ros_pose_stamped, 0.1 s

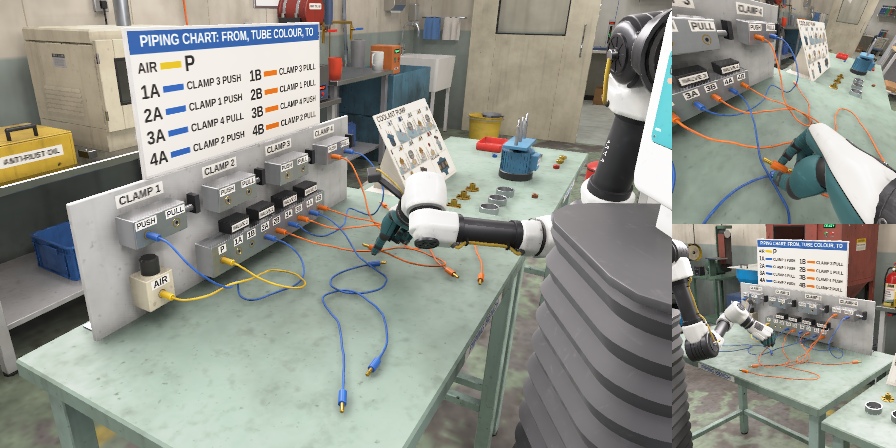R 372 -438 52, 46 -12 -88, -26 -97 -1, 0, tips 15 36 124, 16 60 126, 7 44 66, -10 41 59, -22 41 54. Base. Camera 453 585 528, 1 -92 -38, -100 -1 1
pose: {position: {x: 0.3725, y: -0.4375, z: 0.0515}, orientation: {x: 0.961, y: -0.128, z: 0.242, w: 0.029}}
gripper: {position: 0.0004}
thumb: {thumb_x: 0.0149, thumb_y: 0.0364, thumb_z: 0.1242}
index: {index_x: 0.0155, index_y: 0.0599, index_z: 0.1256}
middle: {middle_x: 0.0068, middle_y: 0.0437, middle_z: 0.0663}
ring: {ring_x: -0.0097, ring_y: 0.0409, ring_z: 0.0594}
little: {little_x: -0.0217, little_y: 0.0407, little_z: 0.0537}
base: {forward: 0.0000, left: 0.0000, turn_left: 0.000}

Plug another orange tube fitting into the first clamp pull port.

pose: {position: {x: 0.3721, y: -0.4364, z: 0.0520}, orientation: {x: 0.961, y: -0.128, z: 0.242, w: 0.029}}
gripper: {position: 0.0000}
thumb: {thumb_x: 0.0150, thumb_y: 0.0422, thumb_z: 0.1232}
index: {index_x: 0.0161, index_y: 0.0548, index_z: 0.1242}
middle: {middle_x: 0.0067, middle_y: 0.0436, middle_z: 0.0661}
ring: {ring_x: -0.0097, ring_y: 0.0410, ring_z: 0.0592}
little: {little_x: -0.0216, little_y: 0.0408, little_z: 0.0538}
base: {forward: 0.0112, left: 0.0218, turn_left: 0.001}
